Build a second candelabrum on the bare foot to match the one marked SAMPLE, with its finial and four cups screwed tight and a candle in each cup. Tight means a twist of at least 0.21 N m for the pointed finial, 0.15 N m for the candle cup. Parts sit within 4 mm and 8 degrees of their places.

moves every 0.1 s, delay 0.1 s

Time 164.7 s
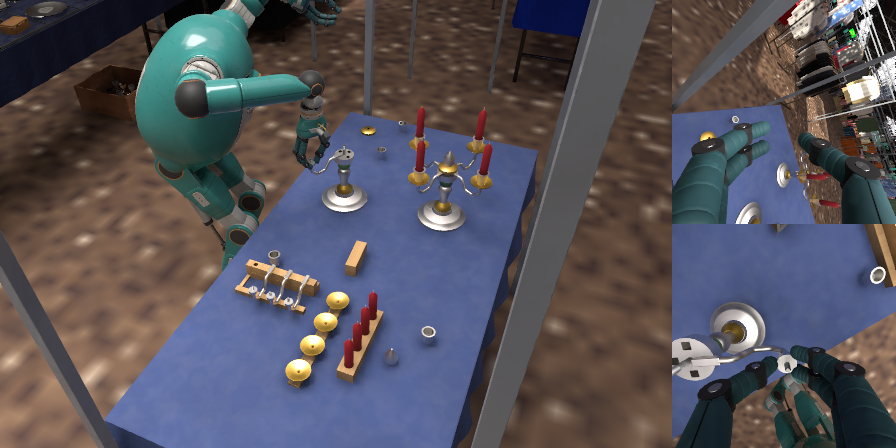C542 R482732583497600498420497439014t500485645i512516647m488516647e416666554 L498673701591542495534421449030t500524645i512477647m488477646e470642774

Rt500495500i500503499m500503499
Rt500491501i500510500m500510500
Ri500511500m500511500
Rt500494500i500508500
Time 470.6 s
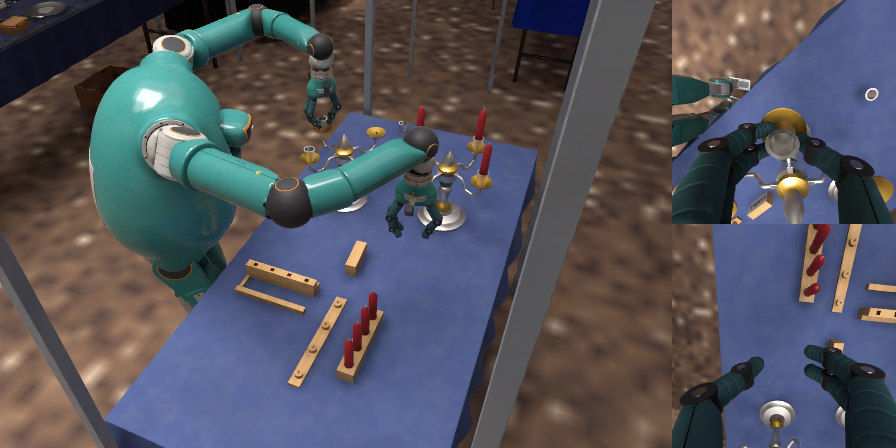C542 R543718491500600500403500526043t500469645i512530647m488530646e479664452 L490724623500600500595500530018t500518645i512481647m488485646e440669680

L500499500500554499500
L501499500500555499500
L501499501500555500500
L501499501500554500500
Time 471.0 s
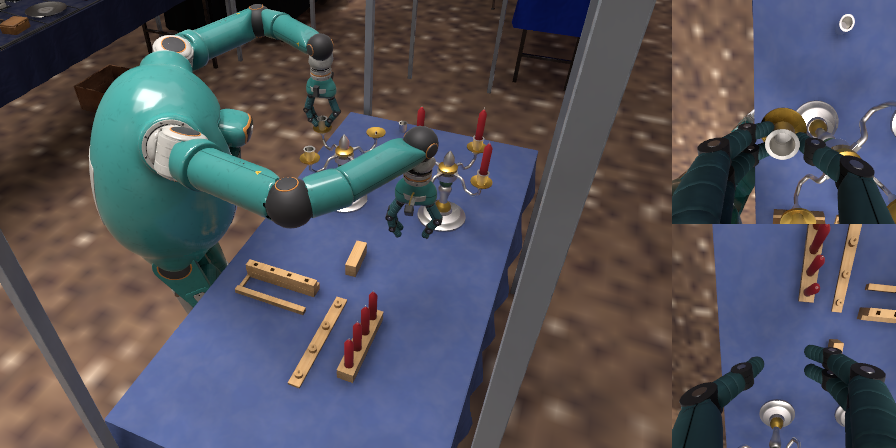C542 R543718491500600500403500526043t500469645i512530647m488530646e479664452 L489724623500600500587501452018t500518645i512481647m488484646e441669680

L501499501499554499500
L501499501499555499500
L501499501500555500500
L502499501500554500500
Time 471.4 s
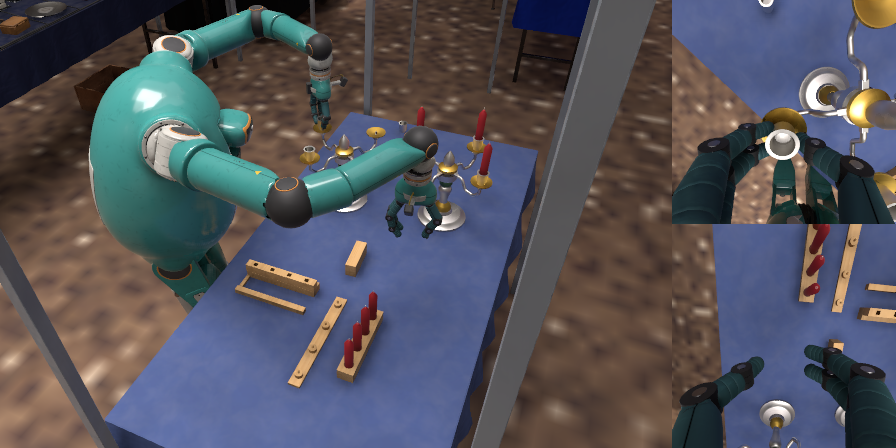C542 R543718491500600500403500526043t500469645i512530647m488530646e479664452 L488724623500600500525500403018t500518645i512482647m488485646e440670680

L502499501499554500500
L502499500499554499500e499497501
L502499500499555499500
L502499500499555500500
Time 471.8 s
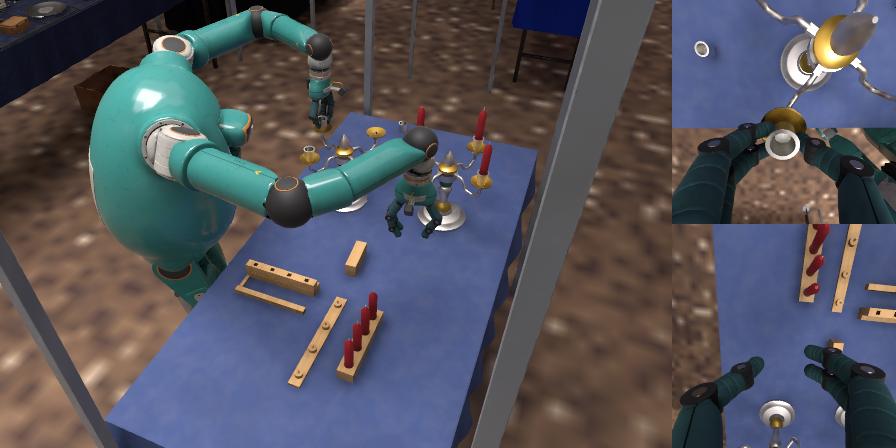C542 R543718491500600500403500526043t500469645i512530647m488530646e480665452 L488724624500600500446500416018t500519645i512482647m488485646e440670680

L502499500500554500500
L502499500500554500500
L502500499499555500500
L502500499499555500500
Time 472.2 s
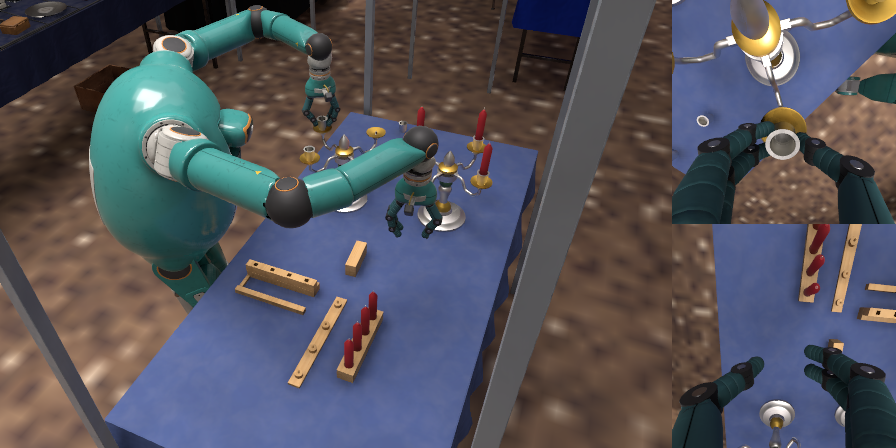C542 R543718491500600500403500526043t500469645i512530647m488530646e480665452 L488724624500600500402500481018t500519645i512482647m488485646e440671680

L502500499500551500500
L502500499500532500500
hold
hold
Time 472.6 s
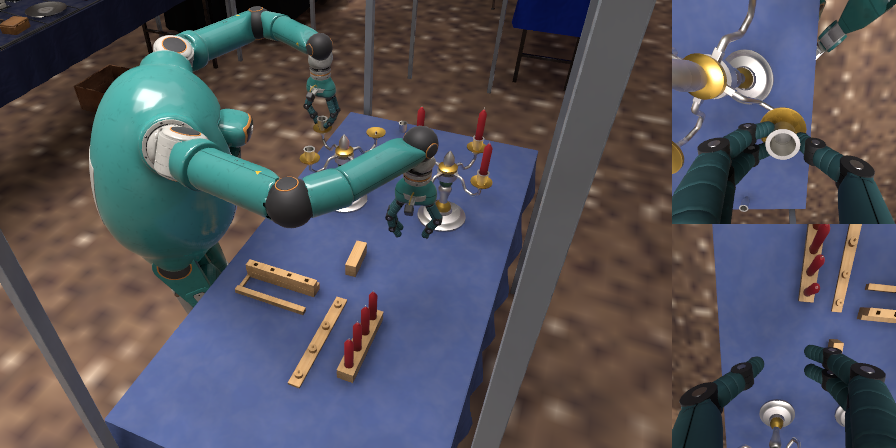C542 R543718491500600500403500526043t500469645i512530647m488530646e479665452 L489724625500600500412500547018t500519645i512482647m488485646e440671680

L501500499500500500500
hold
Lt500476489i500521492m500517493
Lt500492497i500507498m500506498
Lt500501500i500499500m500499500
Lt500502500i500498500m500498500
Lt500502500i500496500m500497500
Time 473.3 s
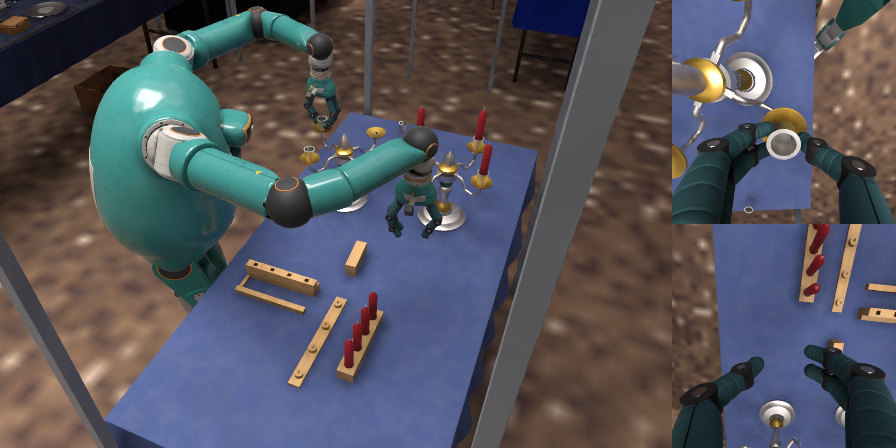C542 R543718491500600500403500526043t500469645i512530647m488530646e479665452 L489724625500600500413500549022t500521645i512481647m488484646e440671680

Lt500503500i500496500m500496500
Lt500506500i500494500m500490500
Lt500507500m500492500
Lt500503500
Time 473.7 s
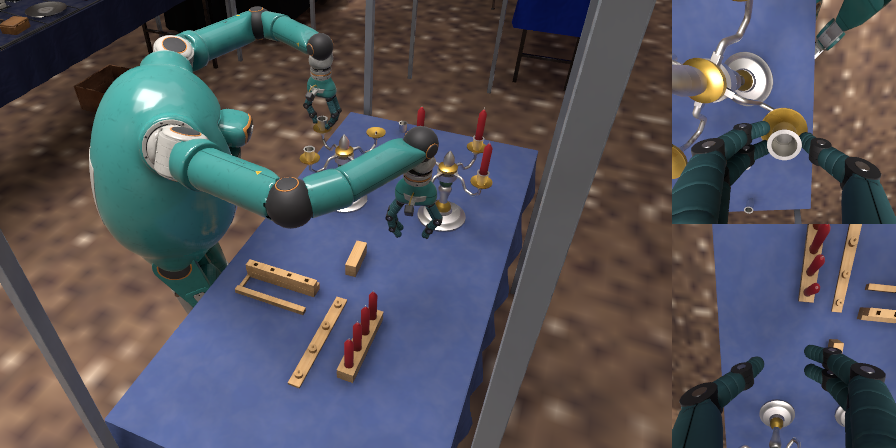C542 R543718491500600500403500526043t500469645i512530647m488530646e480665452 L489724624500600500413500548032t500526646i512476647m488478646e440671680

hold
L500500500500496500500
L500500500500477500500
L499500500500457500500
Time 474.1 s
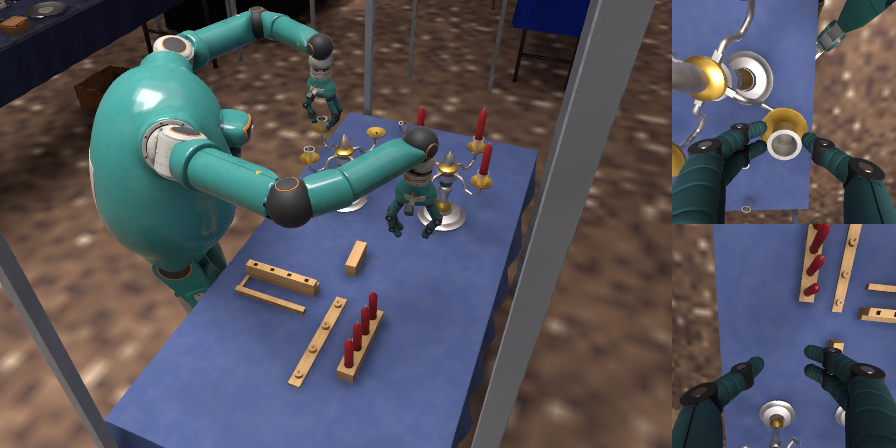C542 R543718491500600500403500526043t500469645i512530647m488530646e479665452 L489724624500600500410500543037t500528646i512474647m488474646e440671680

L499499499500447500500e500496500
L499499499500446500500
L500499499500445500500
L500500499500445500500
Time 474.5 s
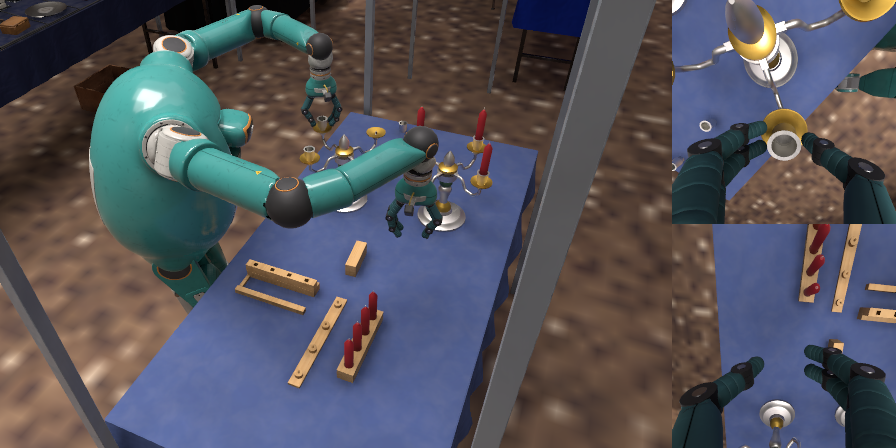C542 R543718491500600500403500526043t500469645i512530647m488530646e479665452 L488724624500600500406500467037t500528646i512474647m488474646e440670680

L500500499500445500500
L500500499500445500500
L500500499500446500500
L500501499500445500500
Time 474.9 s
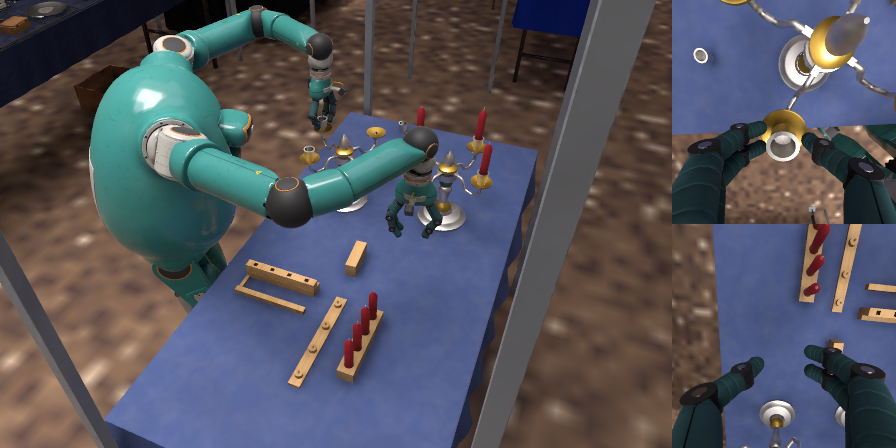C542 R543718491500600500403500526043t500469645i512530647m488530646e480665452 L489724623500600500460500408037t500528646i512474647m488474646e440670680

L501501500500445500500
L501500500500445500500e500496499
L501499500500446500500
L501499500500446500500
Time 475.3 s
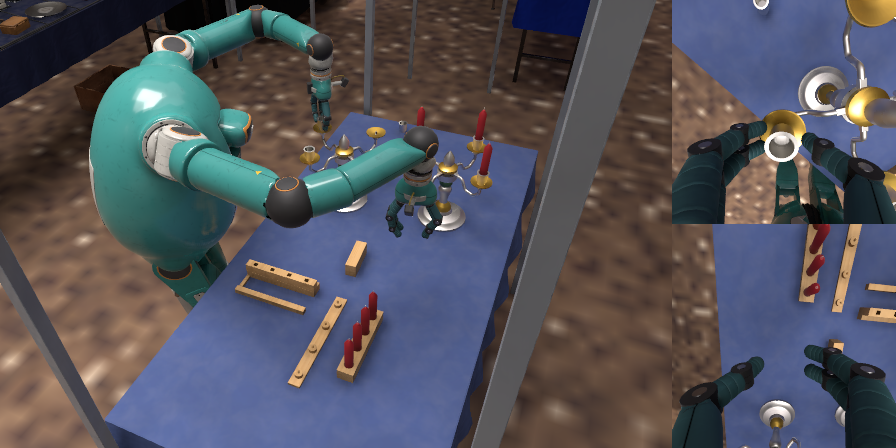C542 R543718491500600500403500526043t500469645i512530647m488530646e479664452 L489724623500600500531500405037t500528646i512474647m488474646e440670680

L500502500500445500500
L501501501500445500500
L501500501500445500500
L500499501500446500500
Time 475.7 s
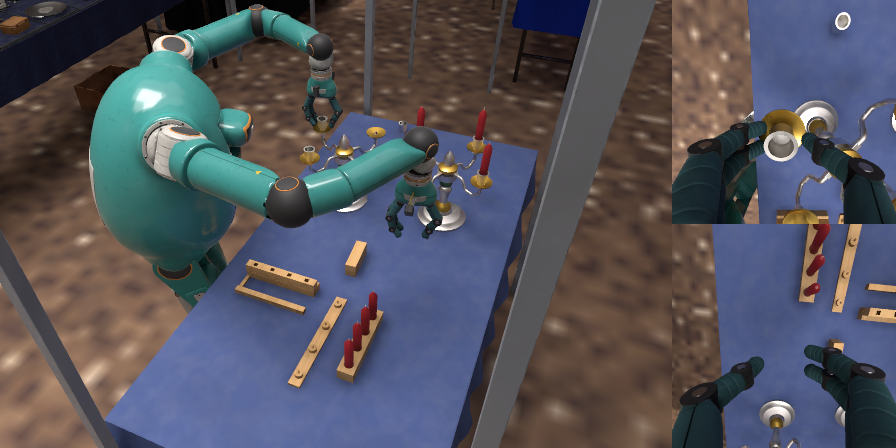C542 R543718491500600500403500526043t500469645i512530647m488530646e479664452 L490724623500600500594500467037t500528646i512474647m488474646e440670680

L500500500500446500500
L500500500500445500500
L500500501500445501500e500496500
L500500501500445501500
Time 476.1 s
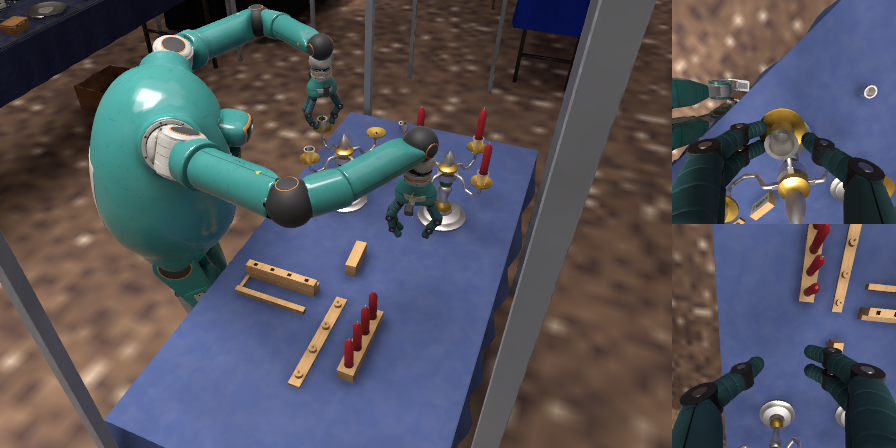C542 R543718491500600500403500526043t500469645i512530647m488530646e479664452 L490724624500600500589500546037t500528646i512474647m488474646e440670680

L500500501500445500500
L500500500500445500500
L499500500500446500500
L499499500500449500500t500496500i500505500m500503500
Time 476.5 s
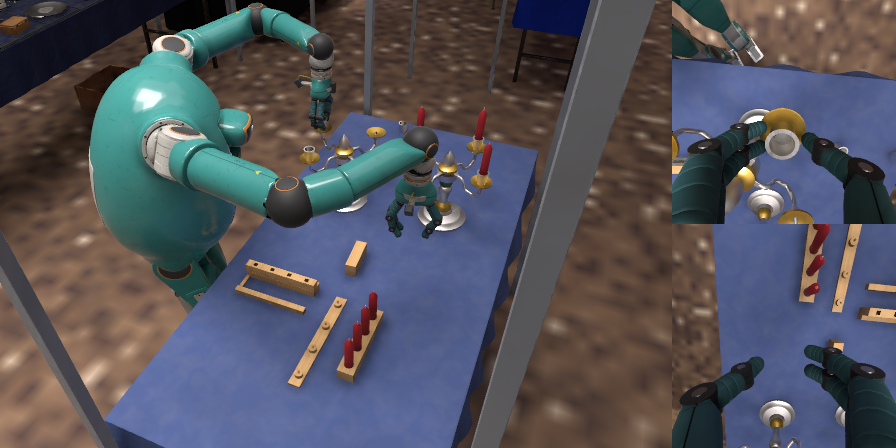C542 R543718491500600500403500526043t500469645i512530647m488530646e479664452 L490724624500600500526500596037t500528646i512474647m488474646e440669680

L500499500500468500500t500495500m500504500
Lt500495500i500505500m500504500
L500500500t500495500i500506500m500504500
Lt500495500i500505500m500504500
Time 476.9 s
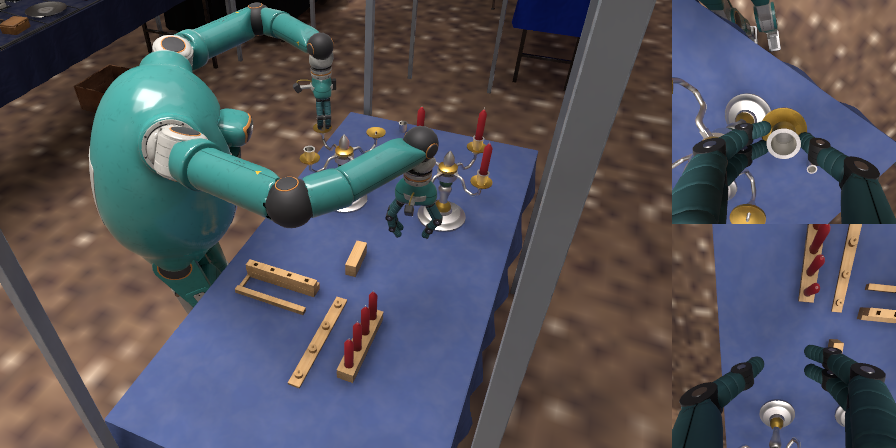C542 R543718491500600500403500526043t500469645i512530647m488530646e479664452 L489724624500600500488500599028t500523646i512478647m488477646e440668680

L500500500500501500500t500499500i500506500m500504500
Li500501500m500504501
L500500500500501500500m500504500
L500500500500505500500i500500499m500505500
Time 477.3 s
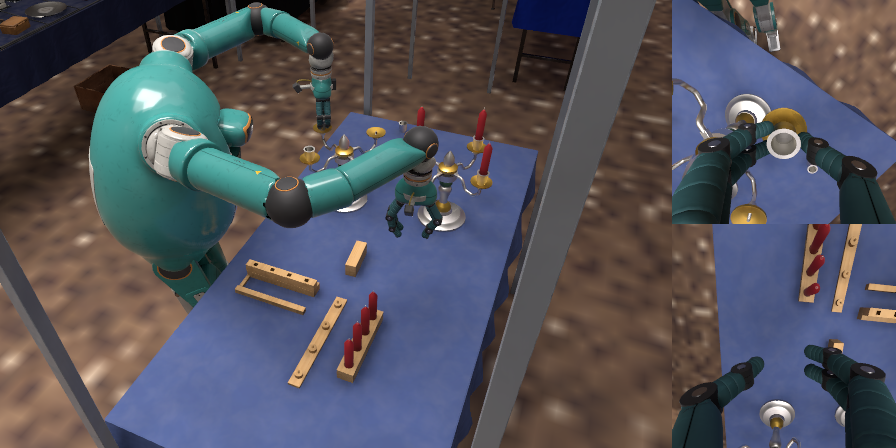C542 R543718491500600500403500526043t500469645i512530647m488530646e479664452 L489724624500600500489500599024t500522646i512481647m488482647e440668680

L500500500500524500500m500506500
L500501500500544500500t500492498i500507498m500505499
L500501500500552500500t500480492i500517494m500513495
L500501500500554500500t500470485i500526489m500520490
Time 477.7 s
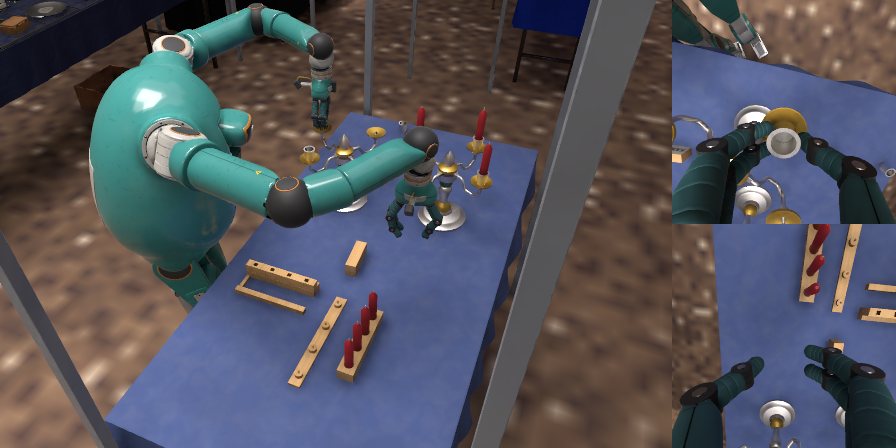C542 R543718491500600500403500526043t500469645i512530647m488530646e479664452 L490724624500600500533500594021t500521646i512481647m488485647e440669680

L500500500500555500500t500469483i500527488m500523488e501498500
L500500500500554500500i500528488
L499500500500554499500t500470484
L499499501500554499500
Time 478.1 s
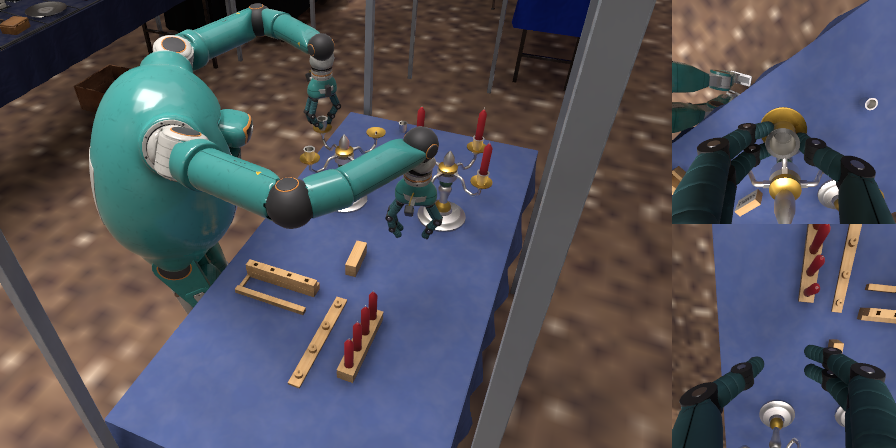C542 R543718491500600500403500526043t500469645i512530647m488530646e480665452 L490724623499600500587501550018t500519645i512481647m488486646e441669680

L500499501500555500500
L500499501501554500500
L500499501500554499500
L501499501500555499500
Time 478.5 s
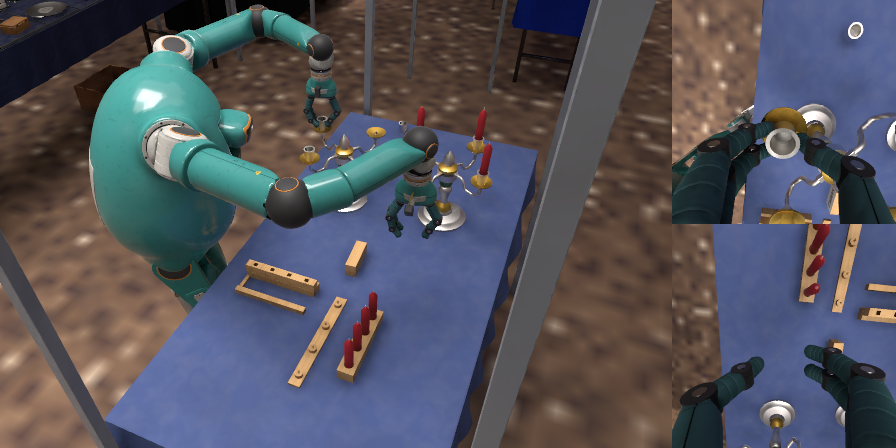C542 R543718491500600500403500526043t500469645i512530647m488530646e479665452 L489724623499600500592501461018t500519645i512481647m488486646e441670680

L501499501500554499500
L501499501499554499500
L501500501499554500500e498498501
L502500501500555500500
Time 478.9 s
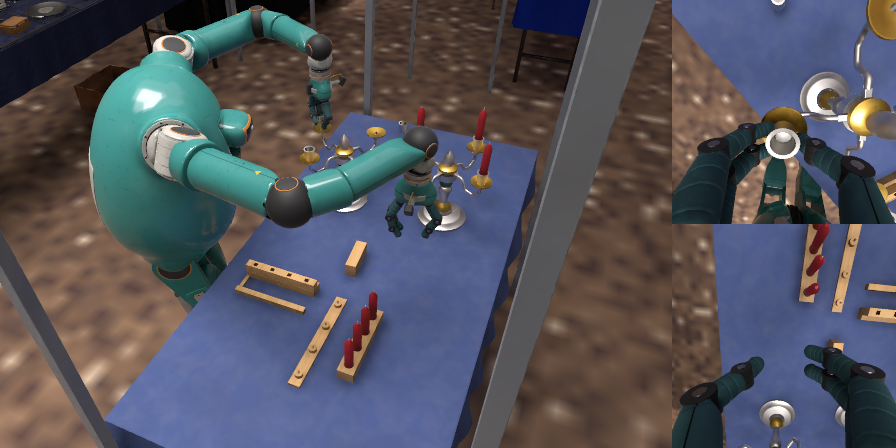C542 R543718491500600500403500526043t500469645i512530647m488530646e479665452 L488724623500600500535500406018t500519645i512481647m488486646e440670680

L502499500500554500500
L502499500499554500500
L502499500499555500500
L502499500499554499500
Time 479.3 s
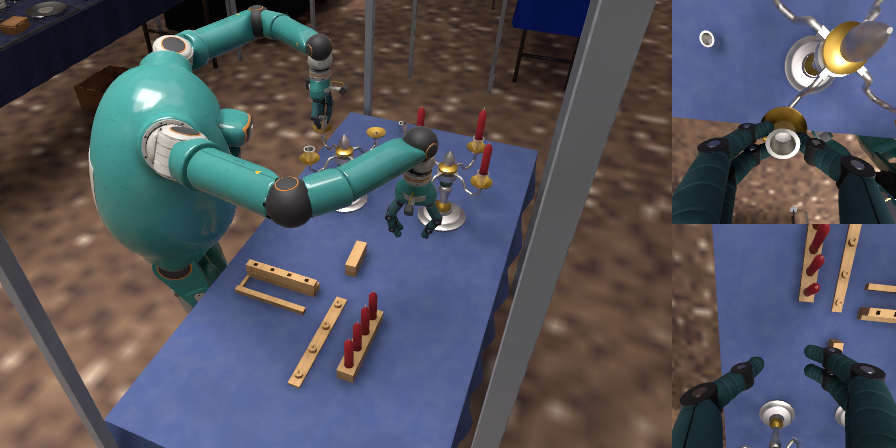C542 R543718492500600500403500526043t500469645i512530647m488530646e480665452 L488724624499600501456500410018t500519645i512482647m488486646e440670680

L502499499499554500500
L502499499499555500500
L502499498499555500500
L502499498499554500500
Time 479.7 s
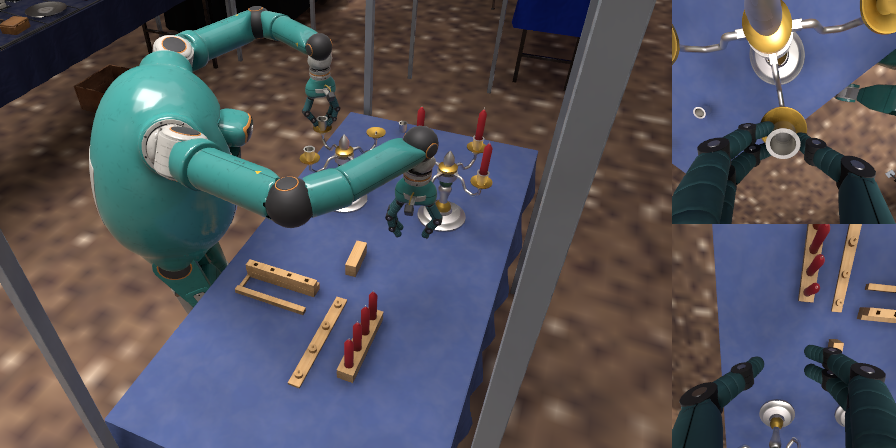C542 R543718491500600500403500526043t500469645i512530647m488530646e479664452 L488724624500600500404500471018t500519645i512482647m488486646e440671680

L502499498500554500500
L501499498500551500500e501497499
L501499498499532500500
hold
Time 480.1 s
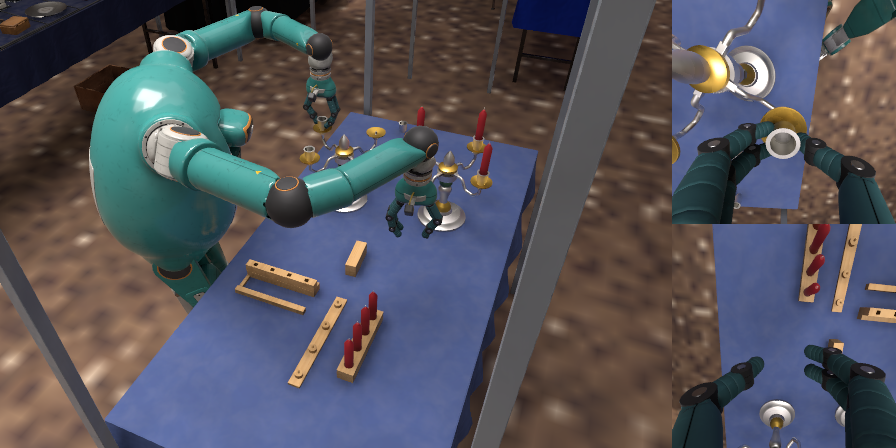C542 R543718491500600500403500526043t500469645i512530647m488530646e479664452 L489724625500600500410500544018t500519645i512482647m488486646e440671680

L500499498500502500500
hold
Lt500477490i500522492m500517493
Lt500492497i500508498m500506498
Lt500501500i500499500m500499500
Lt500502500i500498500m500498500
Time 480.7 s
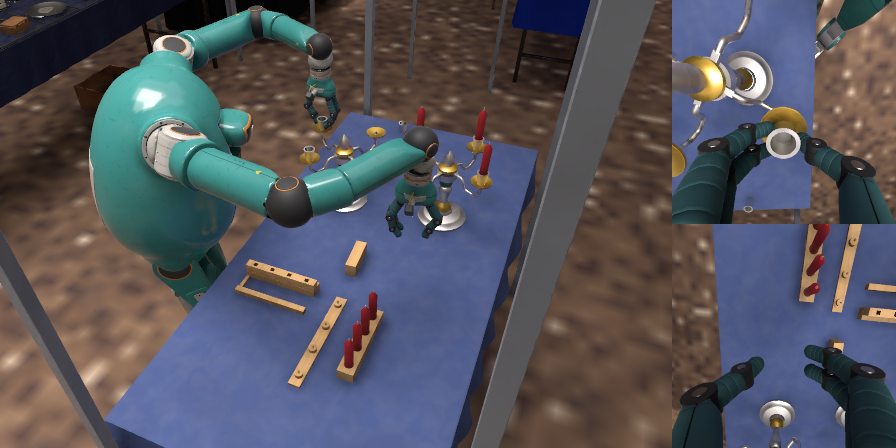C542 R543718491500600500403500526043t500469645i512530647m488530646e479664452 L489724625500600500412500548020t500520645i512481647m488486646e440671681

Lt500502500i500497500m500497500
Lt500503500i500496500m500496500
Lt500507500i500494500m500490500
Lt500507500m500489500
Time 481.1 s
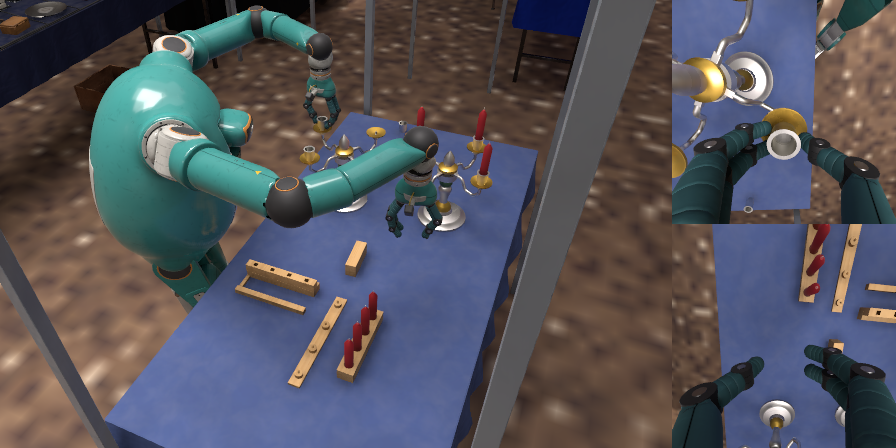C542 R543718491500600500403500526043t500469645i512530647m488530646e479664452 L489724624500600500412500548027t500524645i512478647m488481646e440671680

Lt500503500m500493500
hold
L500500500500496500500
L500500500500479500500
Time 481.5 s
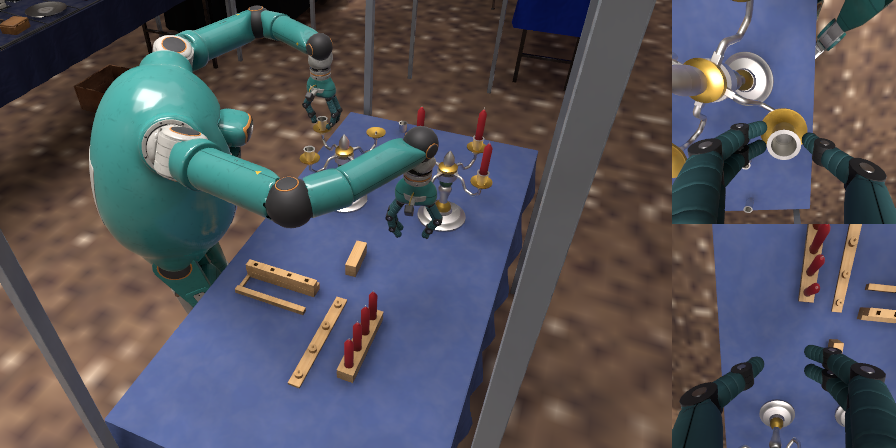C542 R543718491500600500403500526043t500469645i512530647m488530646e479664452 L489724624500600500412500547038t500528645i512474647m488473647e440671680

L499500499500460500500
L499500499500450500500
L500500500500449500500
L500500500500449500500
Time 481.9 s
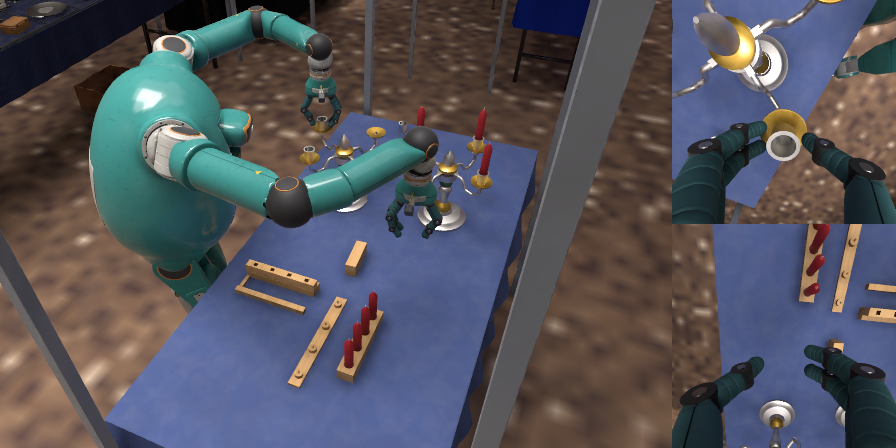C542 R543718491500600500403500526043t500469645i512530647m488530646e479664452 L488724624500600500401500490038t500528645i512473647m488473647e440671680

L500500500500449500500
L500500499500449500500
L500500499500449500500
L500500500500449500500e500496500
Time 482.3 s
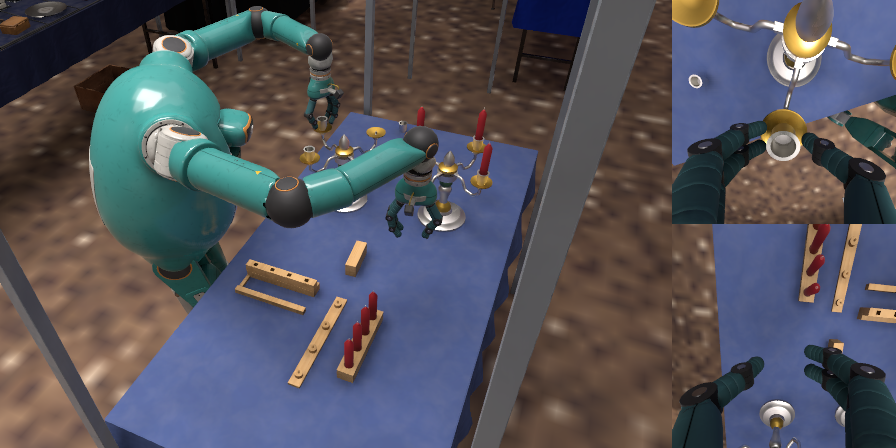C542 R543718491500600500403500526043t500469645i512530647m488530646e479664452 L488724624500600500428500430038t500528645i512473647m488473647e440671680

L500500500500449500500
L501499500500449500500
L501500499500449500500
L501500499500449500500
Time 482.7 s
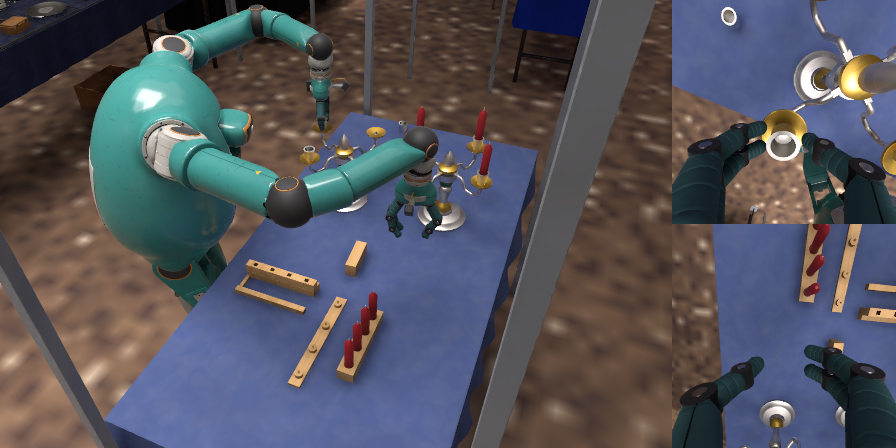C542 R543718491500600500403500526043t500469645i512530647m488530646e479664452 L489724623500600500506500400038t500528645i512473647m488473647e440670680

L501501500500449500500
L501500500500449500500
L500500500500449500500
L500500500500449500500
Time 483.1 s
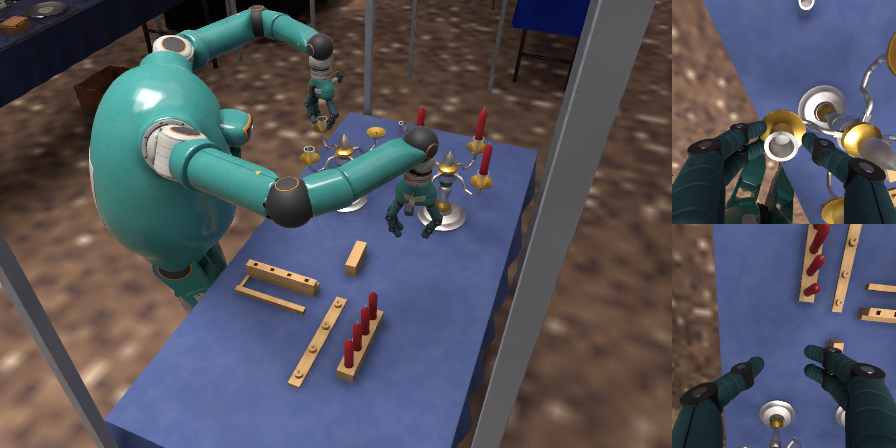C542 R543718491500600500403500526043t500469645i512530647m488530646e479664452 L489724623500600500574500432038t500528645i512473647m488473647e440670680

L501500500500449500500
L501500500500449500500e501495500
L500500501500449500500
L500500501500449500500
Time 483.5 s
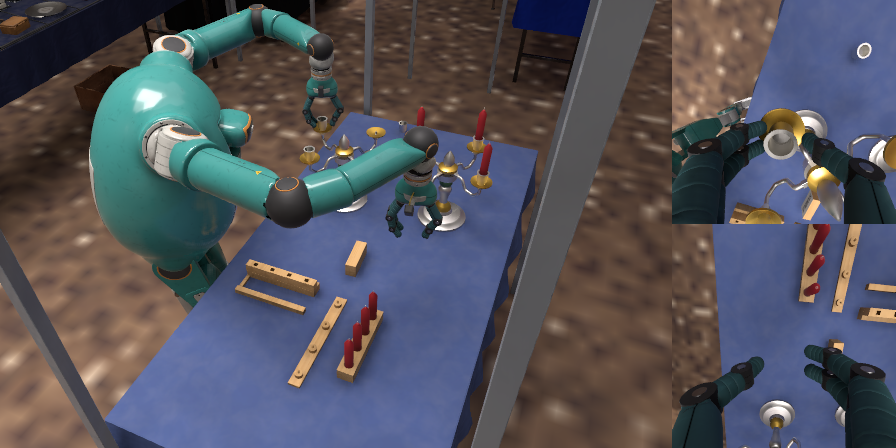C542 R543718491500600500403500526043t500469645i512530647m488530646e479665452 L490724623500600500600500503038t500528645i512473647m488473647e441669680

L501499501500452500500t500496500i500505500m500504500
L500500500500470500500i500506500m500505500
Lt500496500
L500500500t500496500i500506499m500505500
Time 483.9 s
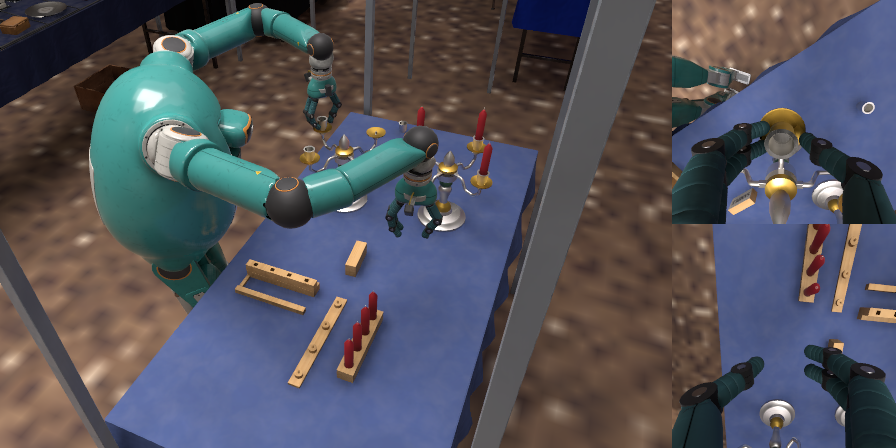C542 R543718491500600500403500526043t500469645i512530647m488530646e480665452 L490724624500600500584500554031t500525645i512478647m488476647e440669680

Lt500496500i500506499m500505500
L500500500500501500500t500496500i500501499m500505500
Lt500496500m500505500
L501500500500501500500t500501500m500505500
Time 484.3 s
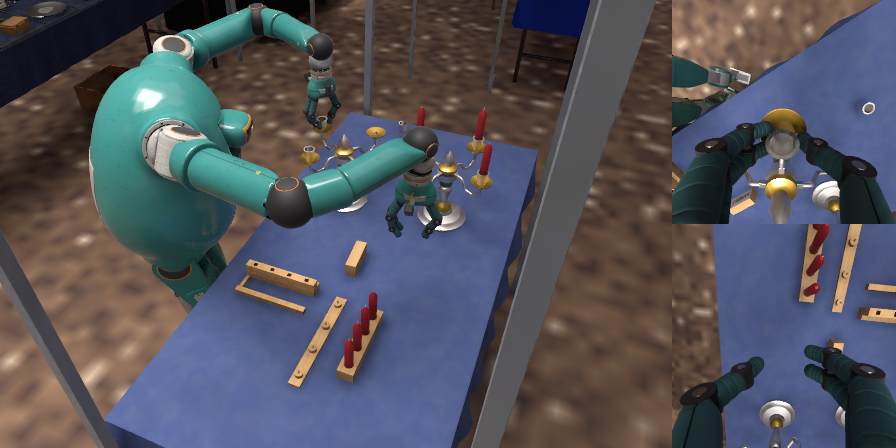C542 R543718491500600500403500526043t500469645i512530647m488530646e480665452 L490724624500600500584500554024t500521645i512479647m488481647e440669680

L501500500500505500500t500494498i500507498m500504498
L500500500500524500500t500483493i500516495m500513495
L500500500500544500500t500477490i500520493m500517493
L500500500500554500500t500476489i500522492m500519492
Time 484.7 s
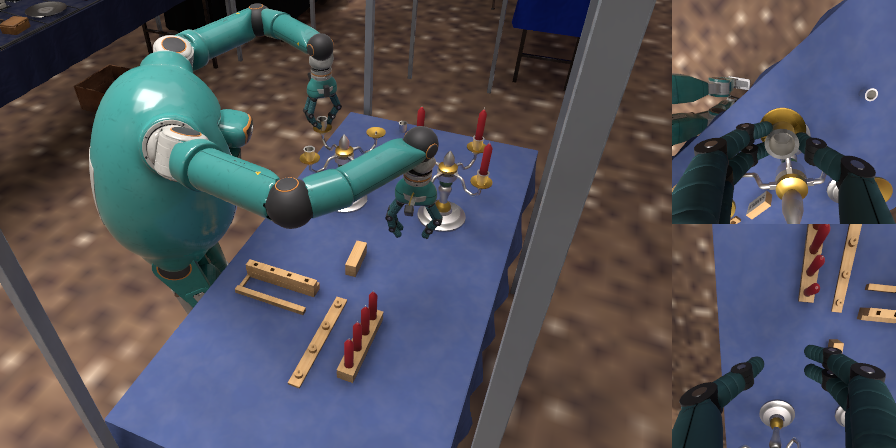C542 R543718491500600500403500526043t500469645i512530647m488530646e480665452 L490724623500600500595500532020t500519645i512480646m488483646e440669680

L499499500500556500500t500474487i500524491m500520491
L499499501500556500500t500472485i500526489m500523490
L500499501500556500500
L500499501500555499500m500522490
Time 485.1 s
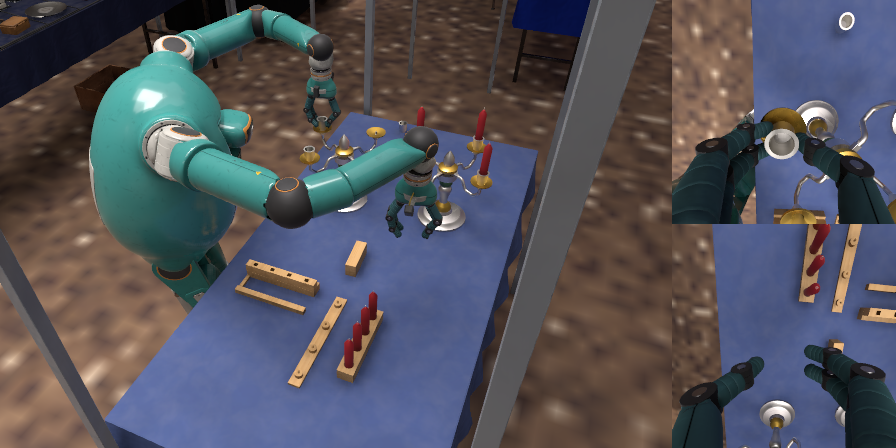C542 R543718491500600500403500526043t500469645i512530647m488530646e480665452 L489724623499600500587500451018t500518645i512481646m488484646e441670680

L500499501500555499500
L501499501500555500500e499497500
L501499501500555500500
L501499501500556500500
